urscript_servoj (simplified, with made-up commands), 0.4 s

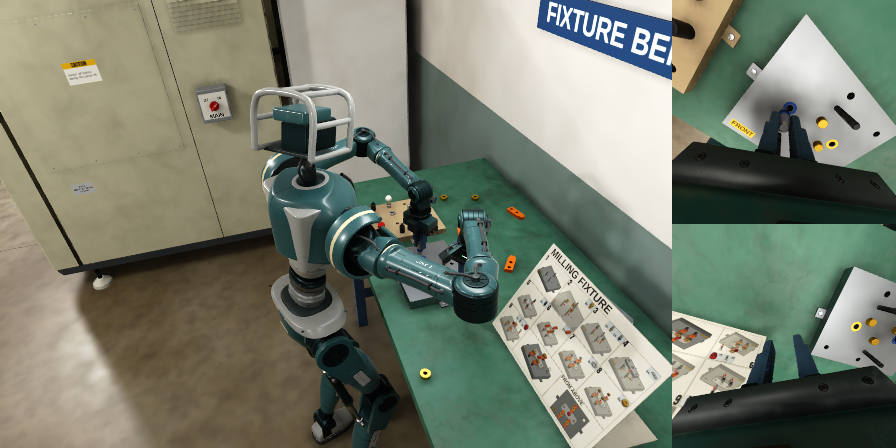R joints 119 79 -121 133 92 -85 40, 321 -309 163, 0 0 -100, -20 98 0, 27. L joints 91 11 -104 101 89 -76 99, 380 -19 90, -1 1 -100, 17 -99 -1, 15. Torso joints 454. Base. Camera -402 -1025 1085, 35 74 -57, 86 -50 -11
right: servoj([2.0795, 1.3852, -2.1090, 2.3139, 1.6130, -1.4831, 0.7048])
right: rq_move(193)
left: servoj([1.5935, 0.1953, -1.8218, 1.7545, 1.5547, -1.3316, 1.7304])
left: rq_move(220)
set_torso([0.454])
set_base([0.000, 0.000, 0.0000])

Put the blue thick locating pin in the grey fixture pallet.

right: servoj([2.0804, 1.3859, -2.1083, 2.3139, 1.6146, -1.4839, 0.7040])
left: servoj([1.5866, 0.1566, -1.8280, 1.7177, 1.5484, -1.3198, 1.7523])
left: rq_move(255)
set_base([0.000, 0.000, -0.0001])
